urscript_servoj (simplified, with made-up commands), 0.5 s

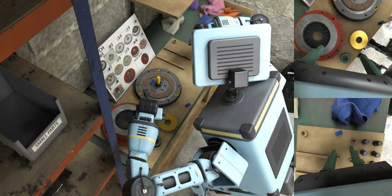R joints 154 69 -114 118 -98 98 -63, 470 -417 86, 13 -34 -93, -94 -34 -1, 38. L joints 151 59 -92 126 113 -79 5, 422 190 173, 15 -30 -94, -89 -45 0, 110. Torso joints 304. Base. Camera 89 724 1237, 31 -48 -82, -84 -55 0
right: servoj([2.6835, 1.1972, -1.9912, 2.0657, -1.7066, 1.7150, -1.1055])
right: rq_move(167)
left: servoj([2.6404, 1.0371, -1.6053, 2.2010, 1.9645, -1.3849, 0.0955])
left: rq_move(0)
set_torso([0.304])
set_base([0.000, 0.000, 0.0000])

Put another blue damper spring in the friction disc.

right: servoj([2.6290, 1.2589, -2.0120, 1.9944, -1.8071, 1.6199, -1.3223])
set_base([0.000, 0.000, -0.0001])
